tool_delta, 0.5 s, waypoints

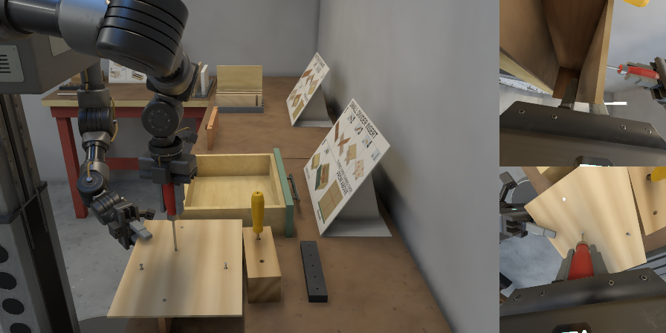R -169 462 784, 0 100 0, 97 0 -24, 27. L -244 581 827, 67 0 -74, 0 -100 0, 22. Base. Camera 1469, 0 42 91, 100 0 0

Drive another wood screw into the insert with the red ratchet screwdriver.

R499501509500500440473 L500499501499501500500 B500500500
